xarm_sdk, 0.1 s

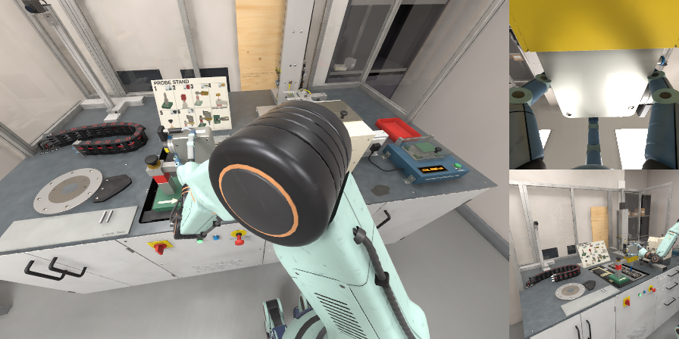R 503 326 1138, 98 -1 17, -9 85 51, 113, tips 0 -68 147, 69 43 146, -39 21 152. Base. Camera 53 199 1497, 66 -10 -74, -14 -99 0
arm.set_servo_cartesian([503.5, 326.1, 1138.2, 71.4, 57.1, 73.9])
arm.set_gripper_position(674)
arm.move_thumb(0.0, -68.1, 146.7)
arm.move_index(69.0, 42.8, 145.9)
arm.move_middle(-38.6, 20.8, 152.3)
base.move(0.0, 0.0, 0.0)

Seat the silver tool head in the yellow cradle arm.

arm.set_servo_cartesian([502.3, 326.2, 1138.2, 71.4, 56.5, 73.9])
arm.set_gripper_position(633)
arm.move_thumb(0.0, -69.1, 146.7)
arm.move_index(69.8, 42.9, 146.0)
arm.move_middle(-39.7, 20.8, 152.3)
base.move(0.1, 0.0, 0.0)
